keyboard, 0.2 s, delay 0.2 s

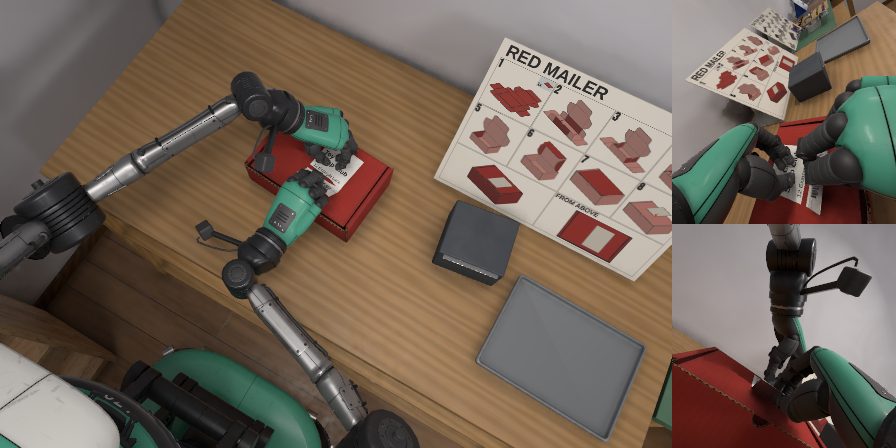R -27 860 390, 45 63 64, 35 -78 52, 0, tips 15 40 124, 23 53 124, 6 52 125, -10 43 56, -22 42 51. L 7 870 440, 10 99 0, -99 10 0, 8, tips 14 -35 125, 24 -58 126, 6 -59 126, -10 -40 66, -21 -39 59. Base. Camera 960, 1 94 34, 100 -2 0

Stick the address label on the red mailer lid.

R> a6 r6 s9 z3 thumb 0 -4 0 index 0 4 -1 middle 0 4 0 L> x1
